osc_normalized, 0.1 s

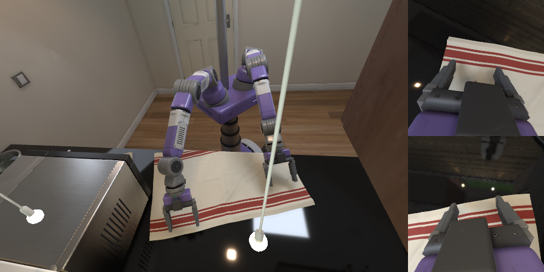R 523 -665 46, 52 -26 -82, -45 -89 -1, 88. L 627 -255 44, 64 -34 -69, -46 -89 0, 90. Camera 865 -707 754, -64 35 -68, 58 81 -13

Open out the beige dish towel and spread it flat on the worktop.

[0.051, 0.118, 0.004, -0.020, -0.025, 0.007, -0.88, -0.083, 0.033, 0.005, -0.005, -0.004, 0.019, -0.92]
